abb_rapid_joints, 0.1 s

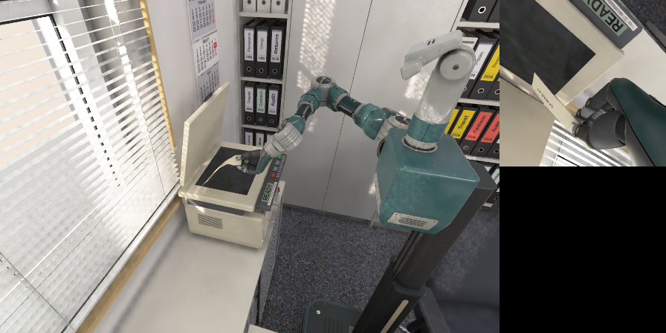R joints 98 45 -102 125 48 -76 -93, 566 -99 489, 98 2 -18, -18 0 -98, 0, tips 15 40 124, 21 51 126, 4 50 125, -13 49 121, -27 49 109. Torso joints 882. Camera 308 664 1076, 22 -76 -61, -96 -28 0
MoveAbsJ [98.0,45.1,-101.8,125.2,47.8,-76.0,-92.8], vmax, fine, tool0;
g_MoveTo 0.0;
Set_thumb [15.2,40.3,124.4];
Set_index [21.3,51.1,125.8];
Set_middle [3.7,50.4,124.9];
Set_ring [-12.6,48.6,121.4];
Set_little [-27.3,48.8,109.4];
Set_torso [881.7];

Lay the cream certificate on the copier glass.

MoveAbsJ [97.0,50.6,-103.2,121.9,46.3,-72.9,-95.6], vmax, fine, tool0;
Set_thumb [15.5,57.2,118.1];
Set_index [19.9,39.2,120.9];
Set_middle [4.0,48.0,123.8];
Set_ring [-12.2,46.9,120.5];
Set_little [-27.2,48.7,109.4];
Set_torso [888.0];
